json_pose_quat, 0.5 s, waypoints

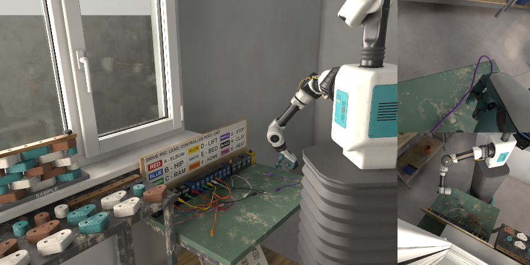R 79 -600 53, 18 -13 -97, -98 4 -19, 25, tips 17 19 106, 16 75 108, 6 43 75, -10 41 65, -22 39 60. Base. Camera 505 980 783, 1 -95 -30, -100 0 -4
{"arm": {"position": [0.079, -0.600, 0.053], "rotation": [0.023, -0.685, 0.719, -0.110], "gripper": 0.025, "thumb": [0.017, 0.019, 0.106], "index": [0.016, 0.075, 0.108], "middle": [0.006, 0.043, 0.075], "ring": [-0.010, 0.041, 0.065], "little": [-0.022, 0.039, 0.060]}, "base": [0.000, 0.000, 0.000]}

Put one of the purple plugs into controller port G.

{"arm": {"position": [0.111, -0.624, 0.050], "rotation": [0.001, -0.870, 0.476, -0.130], "ring": [-0.010, 0.041, 0.066], "little": [-0.021, 0.039, 0.060]}}
